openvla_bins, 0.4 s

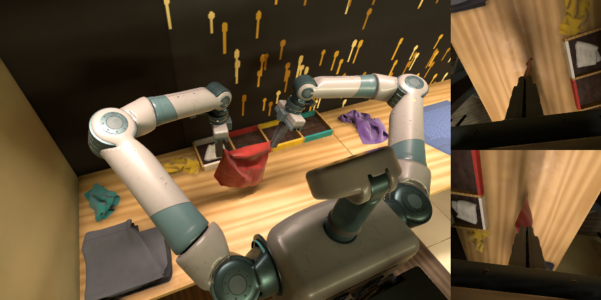R 192 -25 1115, -30 72 62, 34 69 -64, 2. L -24 10 1051, 1 68 73, -18 -72 67, 2. Base. Camera 1097, -1 -68 -73

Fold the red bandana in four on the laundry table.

128 121 125 130 133 125 1 128 131 130 128 116 115 10 128 128 128
